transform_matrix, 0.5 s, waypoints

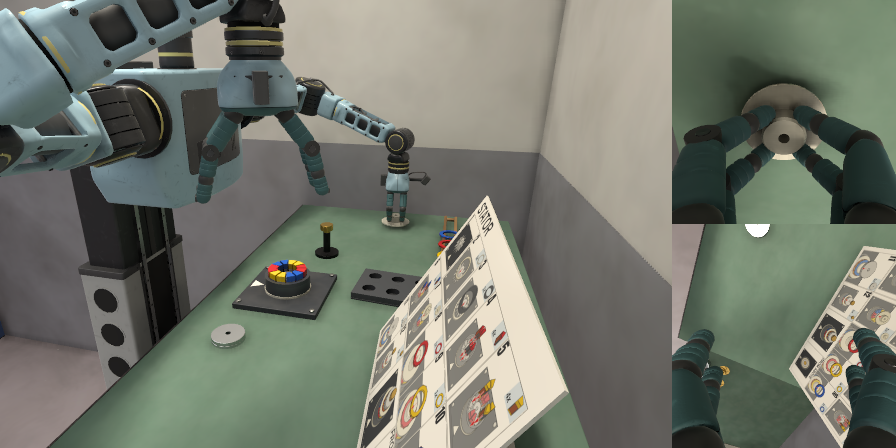R 341 -303 321, 0 0 -100, 88 47 0, 112, tips 19 -66 131, 19 66 131, -19 66 131, -19 -66 131. L 423 461 28, 0 0 -100, 9 -100 0, 14, tips 19 15 130, 19 -15 130, -19 -15 130, -19 15 130. Base. Camera 538 -751 451, -22 91 -35, 97 24 0
right matrix: -0.470 0.883 0.000 0.341 0.883 0.470 -0.001 -0.303 -0.001 -0.001 -1.000 0.321; gripper: 0.112; thumb: 0.019 -0.066 0.131; index: 0.019 0.066 0.131; middle: -0.019 0.066 0.131; ring: -0.019 -0.066 0.131
left matrix: 0.996 0.094 -0.002 0.423 0.094 -0.996 0.000 0.461 -0.002 0.000 -1.000 0.028; gripper: 0.014; thumb: 0.019 0.015 0.130; index: 0.019 -0.015 0.130; middle: -0.019 -0.015 0.130; ring: -0.019 0.015 0.130
base: 0.000 0.000 0.000

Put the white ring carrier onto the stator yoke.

right matrix: -0.470 0.883 0.000 0.341 0.883 0.470 -0.001 -0.303 -0.001 0.000 -1.000 0.321
left matrix: 0.964 -0.266 0.001 0.406 -0.266 -0.964 0.001 0.364 0.001 -0.001 -1.000 0.068; gripper: 0.000; thumb: 0.018 0.007 0.127; index: 0.019 0.001 0.123; middle: -0.019 0.000 0.123; ring: -0.019 -0.002 0.123
base: 0.000 0.000 0.001
